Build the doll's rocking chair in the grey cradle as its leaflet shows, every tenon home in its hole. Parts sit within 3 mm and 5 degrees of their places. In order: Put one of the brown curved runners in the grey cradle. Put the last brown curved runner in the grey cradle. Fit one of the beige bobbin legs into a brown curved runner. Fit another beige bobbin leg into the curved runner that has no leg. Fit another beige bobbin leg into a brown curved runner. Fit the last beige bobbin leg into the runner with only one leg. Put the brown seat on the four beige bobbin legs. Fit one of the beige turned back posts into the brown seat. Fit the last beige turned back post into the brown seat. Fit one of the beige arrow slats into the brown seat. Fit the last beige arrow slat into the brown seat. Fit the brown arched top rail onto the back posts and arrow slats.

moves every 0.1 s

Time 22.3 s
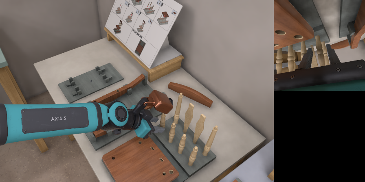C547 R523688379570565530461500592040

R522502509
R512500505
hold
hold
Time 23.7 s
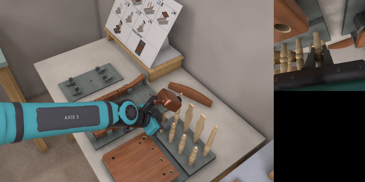C547 R529689382570565530461500592019

R499479500
R495466503
R490462509500499500500
R478469522500497500500
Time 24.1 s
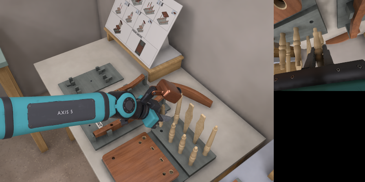C547 R527678384570565530461500592019

R466481535500495500500
R458493544500493500500
R455499548500492500500
R454501548501492500500
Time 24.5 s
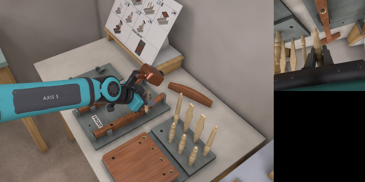C547 R512675400568565536453500588019

R453501548501492500500
R453500547501492500500
R453500547500492500500
R455500545500493500500
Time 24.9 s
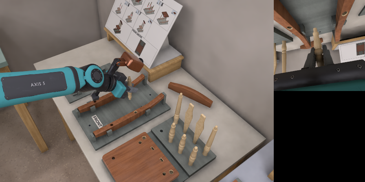C547 R495676418564564542445500583019

R459501542500493500500
R468500533501494500500
R477500523
R487499512501498501500
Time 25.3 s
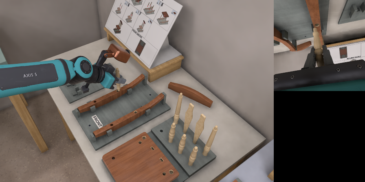C547 R484677430561564546440500580019

R494499505
R498498501500499500500
hold
hold
R499499499
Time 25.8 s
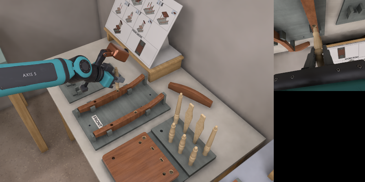C547 R484677430560564547439500579019

R499501499499500500500
R499503500
R499505500499499499500
R499505500
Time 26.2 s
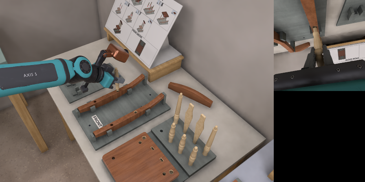C547 R484678430560565547439501579019

R499505499
R499505499
R499505500
R499505500
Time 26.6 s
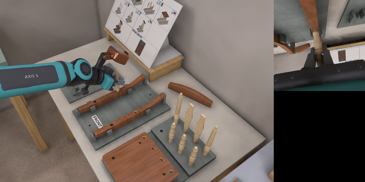C547 R484681430561564547438501579019

R499504500
R499504499
hold
hold
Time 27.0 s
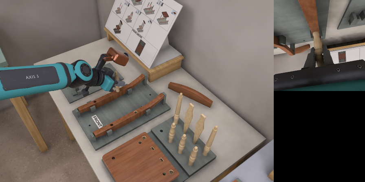C547 R484682430561564547438501578019

hold
R499500500499500501521
R499499500
R499499500500500500500
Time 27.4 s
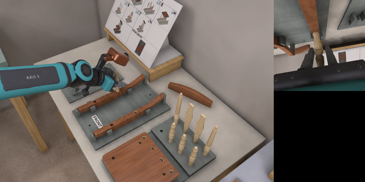C547 R484683430560565547438501579041

R499497499
hold
hold
hold
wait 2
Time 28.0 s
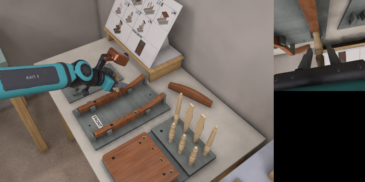C547 R484682430560565547438501579040

R489497492
R480497483
R474495470500501500500
R479496460500503500500
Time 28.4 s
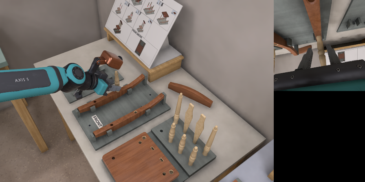C547 R477681423561564547439501579040

R500499454500505500500
R523502451500507500500
R540504451500508500500
R545504450500509500500
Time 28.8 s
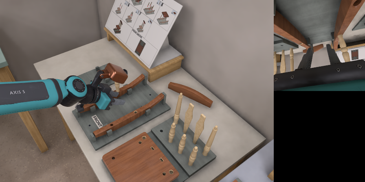C547 R486683405564564541446500584040

R545502450500509500500
R545502450500509500500
R545502450500509500500
R545503450500509500500
